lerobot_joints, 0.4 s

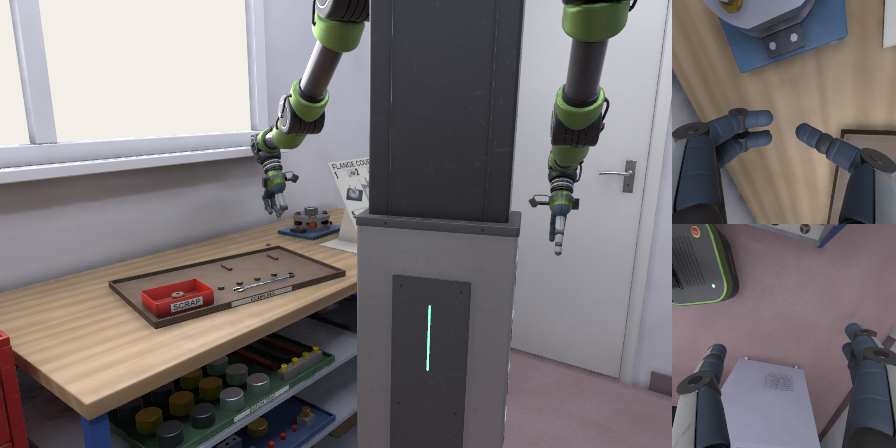R joints 0 39 37 0 -116 0, 600 -220 45, 0 0 -100, 100 0 0, 126, tips 0 -75 146, 12 74 147, -12 74 147. L joints 45 44 37 6 -112 6, 505 626 88, 14 8 -99, -61 -78 -15, 22, tips 0 20 129, 12 -19 131, -12 -19 131. Torso joints 816. Base. Camera -929 -129 436, 91 35 -23, 35 -94 -1
{"right_j1.pos": 0.1, "right_j2.pos": 38.9, "right_j3.pos": 36.9, "right_j4.pos": 0.0, "right_j5.pos": -115.8, "right_j6.pos": -0.1, "right_grip.pos": 100, "right_thumb_x.pos": 0.0, "right_thumb_y.pos": -74.9, "right_thumb_z.pos": 145.6, "right_index_x.pos": 11.5, "right_index_y.pos": 73.6, "right_index_z.pos": 146.7, "right_middle_x.pos": -11.5, "right_middle_y.pos": 73.6, "right_middle_z.pos": 146.7, "left_j1.pos": 45.5, "left_j2.pos": 43.7, "left_j3.pos": 37.2, "left_j4.pos": 6.4, "left_j5.pos": -111.8, "left_j6.pos": 5.6, "left_grip.pos": 17, "left_thumb_x.pos": 0.0, "left_thumb_y.pos": 20.1, "left_thumb_z.pos": 129.4, "left_index_x.pos": 11.5, "left_index_y.pos": -19.1, "left_index_z.pos": 130.8, "left_middle_x.pos": -11.5, "left_middle_y.pos": -18.9, "left_middle_z.pos": 130.6, "t1.pos": 815.9, "forward.pos": 0.0, "left.pos": 0.0, "turn_left.pos": 0.0}

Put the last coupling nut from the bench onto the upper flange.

{"right_j1.pos": 0.1, "right_j2.pos": 38.9, "right_j3.pos": 36.9, "right_j4.pos": 0.0, "right_j5.pos": -115.8, "right_j6.pos": -0.1, "right_grip.pos": 100, "right_thumb_x.pos": 0.0, "right_thumb_y.pos": -74.8, "right_thumb_z.pos": 145.6, "right_index_x.pos": 11.5, "right_index_y.pos": 73.6, "right_index_z.pos": 146.8, "right_middle_x.pos": -11.5, "right_middle_y.pos": 73.6, "right_middle_z.pos": 146.7, "left_j1.pos": 44.7, "left_j2.pos": 43.0, "left_j3.pos": 37.4, "left_j4.pos": -4.5, "left_j5.pos": -111.0, "left_j6.pos": -14.5, "left_grip.pos": 18, "left_thumb_x.pos": 0.0, "left_thumb_y.pos": 20.2, "left_thumb_z.pos": 129.8, "left_index_x.pos": 11.5, "left_index_y.pos": -19.4, "left_index_z.pos": 130.9, "left_middle_x.pos": -11.5, "left_middle_y.pos": -18.9, "left_middle_z.pos": 130.7, "t1.pos": 815.9, "forward.pos": 0.1, "left.pos": 0.1, "turn_left.pos": 0.0}
